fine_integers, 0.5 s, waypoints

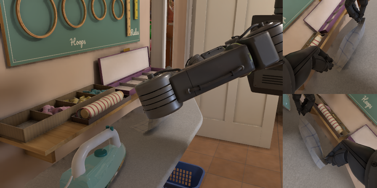R 466 -124 990, 8 4 -100, 90 42 9, 0, tips 12 39 104, 15 44 106, 2 39 105, -11 39 102, -23 40 91. L 467 77 990, 8 -4 -100, -90 42 -9, 0, tips 12 -41 103, 19 -45 106, 3 -37 104, -11 -39 102, -23 -39 92. Base. Camera 37 911 1366, 48 -82 -30, -87 -50 0
46624,-12381,99027,16624,26042,1181,0,1229,3893,10407,1516,4421,10594,208,3854,10537,-1092,3873,10197,-2312,3980,9145,46747,7665,98980,-16590,26039,-1184,0,1205,-4141,10293,1918,-4470,10631,341,-3670,10396,-1085,-3853,10177,-2282,-3937,9198,0,0,0

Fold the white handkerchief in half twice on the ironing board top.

44455,-12835,98927,16786,26075,900,0,1523,6025,9334,1645,2908,9972,379,3236,10172,-1088,3952,10246,-2260,3995,9130,45037,7324,98904,-16409,26299,-917,0,1522,-5894,9408,1636,-2832,9964,382,-3304,10153,-1082,-3838,10168,-2287,-3931,9197,0,0,0
